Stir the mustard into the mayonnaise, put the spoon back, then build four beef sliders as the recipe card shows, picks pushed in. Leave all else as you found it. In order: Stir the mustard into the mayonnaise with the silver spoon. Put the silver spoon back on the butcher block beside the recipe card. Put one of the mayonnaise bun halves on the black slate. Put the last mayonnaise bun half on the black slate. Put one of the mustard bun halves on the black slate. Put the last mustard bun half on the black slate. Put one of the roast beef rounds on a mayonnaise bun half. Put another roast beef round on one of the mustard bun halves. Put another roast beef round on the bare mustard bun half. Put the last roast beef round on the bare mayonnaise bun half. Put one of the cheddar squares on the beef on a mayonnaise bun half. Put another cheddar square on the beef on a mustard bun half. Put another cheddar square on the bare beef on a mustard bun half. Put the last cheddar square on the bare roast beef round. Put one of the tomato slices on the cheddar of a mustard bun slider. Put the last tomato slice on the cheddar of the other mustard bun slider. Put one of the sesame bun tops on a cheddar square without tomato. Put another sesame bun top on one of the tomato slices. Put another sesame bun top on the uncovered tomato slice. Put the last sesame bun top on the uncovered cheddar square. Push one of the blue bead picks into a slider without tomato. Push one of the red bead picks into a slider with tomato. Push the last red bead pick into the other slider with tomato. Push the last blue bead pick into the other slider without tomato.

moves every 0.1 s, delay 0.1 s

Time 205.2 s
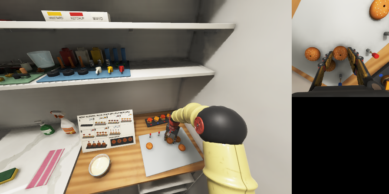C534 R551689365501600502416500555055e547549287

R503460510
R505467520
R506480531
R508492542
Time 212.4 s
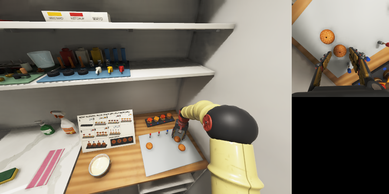C534 R569687369501600503408500539066e554550290

R503516498
R501510499
R500503498
hold
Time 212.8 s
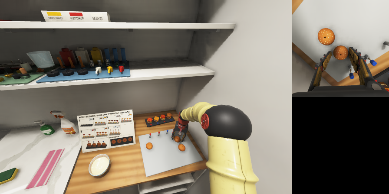C534 R569693368501600503408500539066e554553292

hold
R500498499500500500486
hold
hold
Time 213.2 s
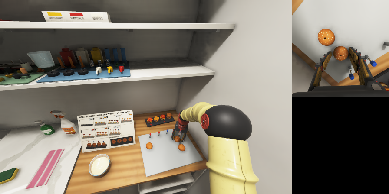C534 R569693369501600503408500539066e554553292

R501499499
hold
R500499499
hold
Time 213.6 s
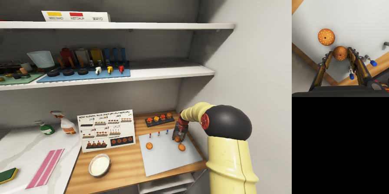C534 R569693369501600503408500539056e554553292

hold
hold
R500490499
R499479501
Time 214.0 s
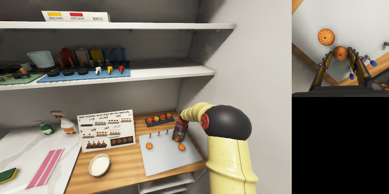C534 R569692368501600503408500539056e554552292

R496467510
R493462520
R488464532
R483471542
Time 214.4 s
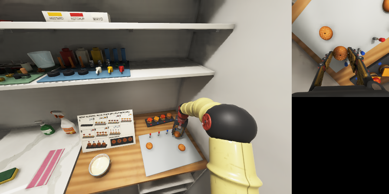C534 R566677377501600503408500539056e552550292

R481480547
R481487550
R481493551
R480497552
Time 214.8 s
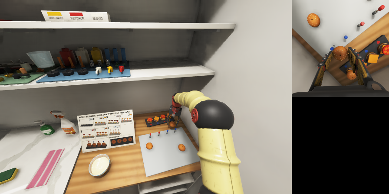C534 R559671398501600502408501539056e550556305

R480500552
R479500551
R481501546
R483503539
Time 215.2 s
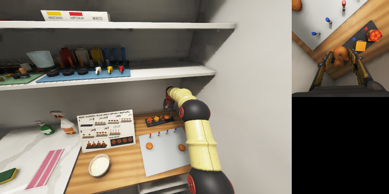C534 R550672420501600501408501539056e547569321

R489505527
R495506516
R499506506
R500507500
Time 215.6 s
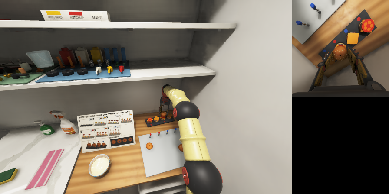C534 R547675428501600502408500539056e546576327

hold
R501500499
hold
hold
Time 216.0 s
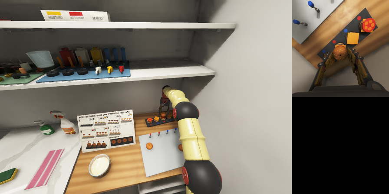C534 R547676429501600503408500539056e546577328

hold
hold
R501505498
R501511498
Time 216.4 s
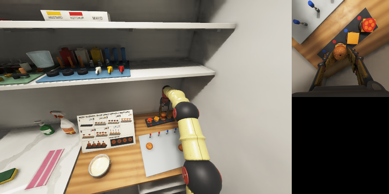C534 R547677429501600503408500539056e546577328

R501513498
R501510499
R501507499
R501505498500500500515
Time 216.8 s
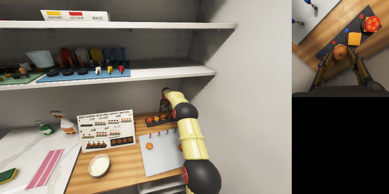C534 R547682429501600502408500539056e546579329

R501501498500500500510
hold
hold
R501499499
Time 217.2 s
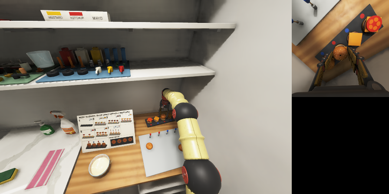C534 R547683429501600502408500539065e546579329

hold
hold
hold
R500490498
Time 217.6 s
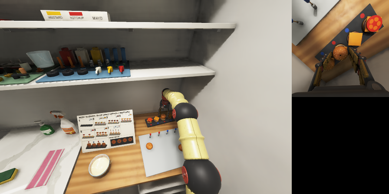C534 R547683429501600502408500539066e546579329

R500482497
R497479491501499500500
R493484483501498500500
R486489470500495500500
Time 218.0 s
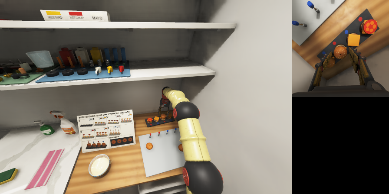C534 R545677425501600503408500538066e545574324

R480495458499491500500
R477498452500488500500
R476498450500488500500
R477498450499488500500
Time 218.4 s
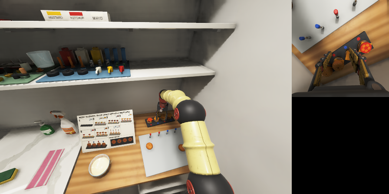C534 R536676407501600504403500523066e541561311

R477498451499488501500
R477499451499488501500
R476499450499489500500
R476500449499489500500
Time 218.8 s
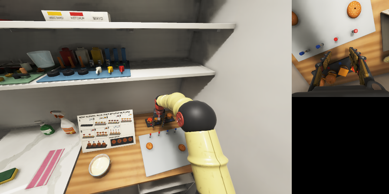C534 R525676386500600504400500506066e537552296

R477500449499488500500
R477502450499488501500
R476505452499489501500
R478508458499490500500
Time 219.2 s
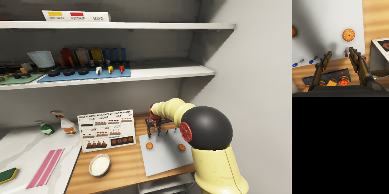C534 R515678366500600504401500489066e534546283

R482510464499491500500
R488513475499494501500
R494513486499497501500
R499511495
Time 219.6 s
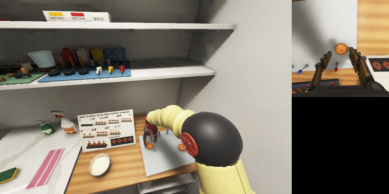C534 R509684355500600504402500479066e533546279

R501508499
R502504499
hold
hold
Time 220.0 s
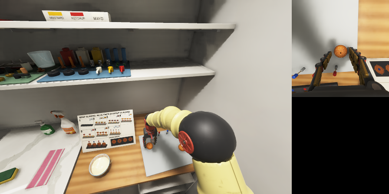C534 R509686355499600503402500479066e532547280

hold
hold
hold
hold
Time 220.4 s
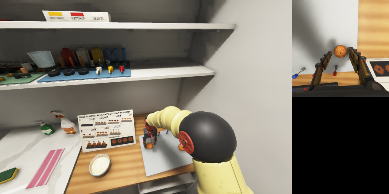C534 R509686355499600503402500479066e532547280

R501498500
hold
hold
hold
